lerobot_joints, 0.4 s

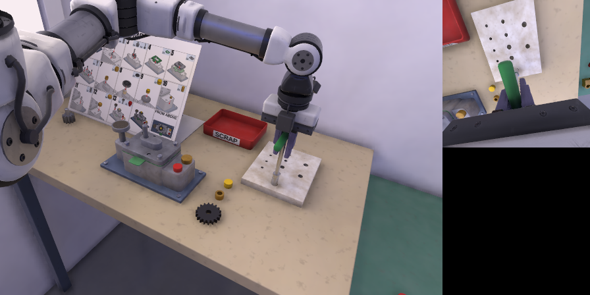R joints -25 99 96 103 84 82 -78, 696 -226 123, 3 -1 -100, 0 -100 1, 16. Torso joints 674. Base. Camera 124 -336 517, 74 34 -58, 46 -88 7
{"j1.pos": -24.6, "j2.pos": 99.3, "j3.pos": 95.7, "j4.pos": 103.1, "j5.pos": 83.8, "j6.pos": 81.8, "j7.pos": -77.9, "grip.pos": 14, "t1.pos": 674.4, "forward.pos": 0.0, "left.pos": 0.0, "turn_left.pos": 0.0}

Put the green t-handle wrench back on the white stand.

{"j1.pos": -24.3, "j2.pos": 99.2, "j3.pos": 95.7, "j4.pos": 102.7, "j5.pos": 83.6, "j6.pos": 81.9, "j7.pos": -77.8, "grip.pos": 0, "t1.pos": 674.3, "forward.pos": 0.0, "left.pos": 0.0, "turn_left.pos": 0.0}
